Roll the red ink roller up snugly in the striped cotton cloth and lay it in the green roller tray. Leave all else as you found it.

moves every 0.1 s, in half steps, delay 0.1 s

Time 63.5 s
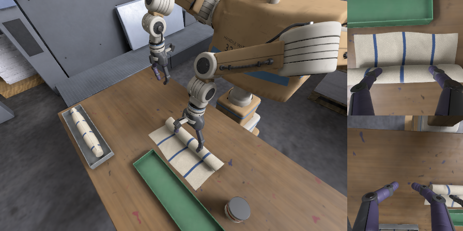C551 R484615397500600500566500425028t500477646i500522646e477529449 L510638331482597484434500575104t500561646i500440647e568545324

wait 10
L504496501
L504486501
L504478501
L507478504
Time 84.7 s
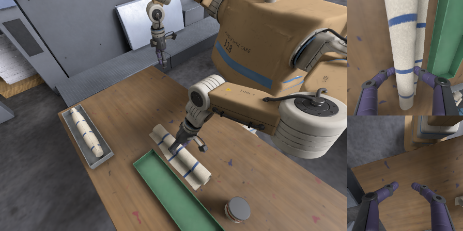C551 R483615429500600500540500408028t500477646i500522646e492528480 L501643323470595497427476436038t500526646i500472646e560561291

L515494512
L519492515
L522492518
L522494518
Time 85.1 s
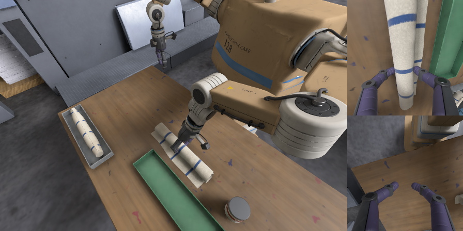C551 R483615429500600500540500408028t500477646i500522646e492528480 L504643326471596497427476436037t500526646i500472646e560560291

L524492519
L523494521e496490505
L523494521e493480511
L525494521e493482511
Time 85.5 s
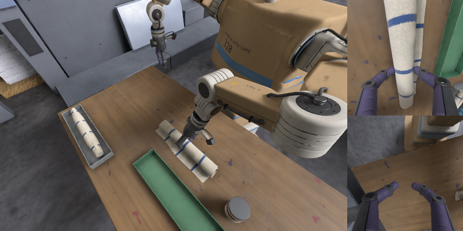C551 R483615429500600500540500408028t500477646i500522646e492528480 L509643330470595497427476436038t500526646i500472647e559558292

L525494521e494488509
L525496521
L526496519
L526496519e494492509
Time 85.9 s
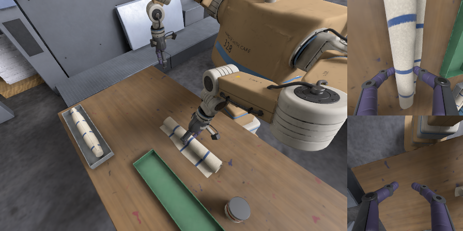C551 R483615429500600500540500408028t500477646i500522646e492528480 L514643334470595497427476436037t500526646i500472647e558556294

L524496519e493486511
L521496516e493484511
L521498516501502498500e493490511
L519500515e494496509
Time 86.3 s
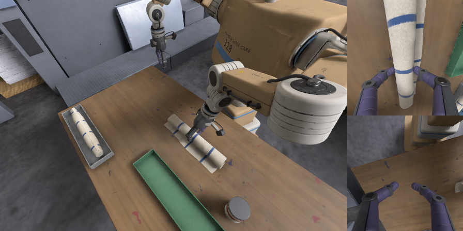C551 R483615429500600500540500408028t500477646i500522646e492528480 L518643338470595497427476436037t500526646i500472647e557554296

L515500512
L509498506500500500500
hold
hold
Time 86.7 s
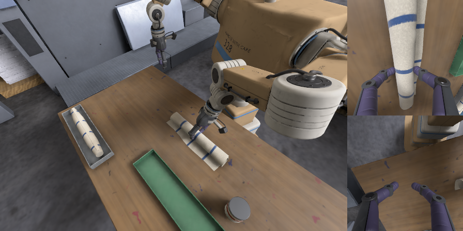C551 R483615429500600500540500408028t500477646i500522646e492528480 L520643340471596497427476436037t500526646i500472646e556553297

L499500498i500533487
L497500497t500485495i500523492
Lt500502499i500504499
L499498498t500514500i500489500
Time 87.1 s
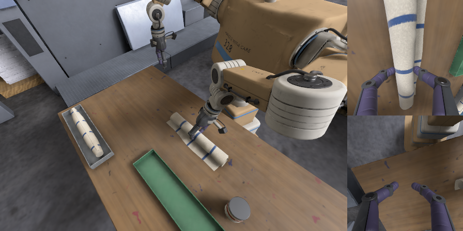C551 R483615429500600500540500408028t500477646i500522646e492528480 L520643340471596498427476436038t500526646i500471646e556554296

Lt500516500i500486500
Li500486500
Lt500505500i500494500
Lt500501500
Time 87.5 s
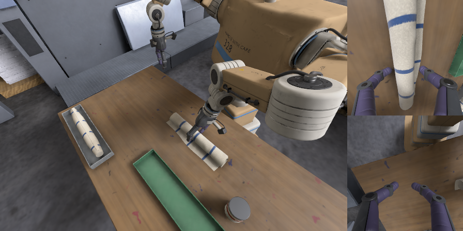C551 R482615429500600500540500408028t500477646i500522646e492528480 L519643339471596498427476436066t500542646i500459646e556554296

L500498500t500499500
L497498495
L494496492
L492492492
